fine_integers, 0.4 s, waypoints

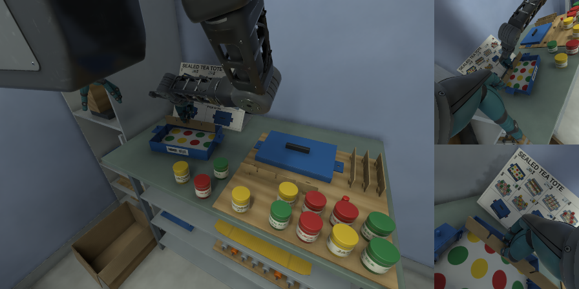R 485 12 99, 1 0 -100, 100 -3 1, 0, tips 16 38 123, 23 52 125, 4 49 124, -10 43 56. L 303 246 244, 0 0 -100, -71 71 0, 96, tips 15 12 123, 21 -106 124, 4 -106 125, -13 -107 122. Base. Camera -242 -350 532, 77 23 -59, 26 -97 -5
48528,1231,9889,22524,21810,164,0,1554,3782,12320,2339,5165,12486,442,4912,12416,-1006,4278,5586,30307,24600,24373,-12039,29010,35,9600,1505,1199,12309,2110,-10567,12423,397,-10621,12530,-1254,-10690,12154,0,0,0

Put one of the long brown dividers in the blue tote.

48482,1184,9500,21548,22634,667,0,1608,5460,11635,2170,4451,12185,496,4065,11889,-1004,4282,5579,30308,24606,24378,-12038,29009,37,9600,1504,1197,12309,2111,-10565,12424,396,-10618,12530,-1255,-10691,12154,-4,1,3
